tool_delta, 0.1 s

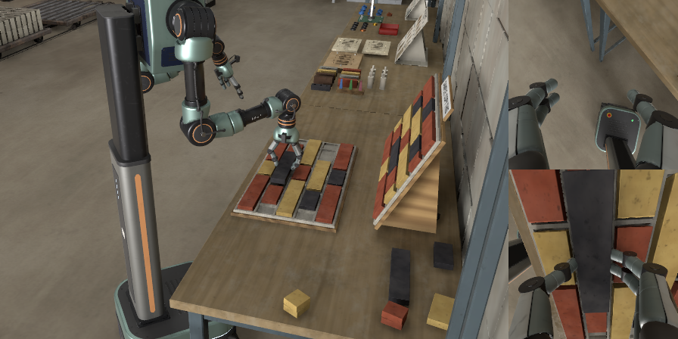R 113 880 1657, 0 100 0, 96 0 -28, 44, tips 0 -30 145, 12 30 146, -12 30 146. L -85 782 2133, 30 91 29, 55 8 -83, 102, tips 0 60 146, 12 -59 147, -12 -59 147. Base. Camera 1791, 0 48 88, 100 0 0

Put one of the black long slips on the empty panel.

R499500500500500500485t500529489i500476493m500476493 L500500500500500500501t500500500i500500500m500499500 B500500500
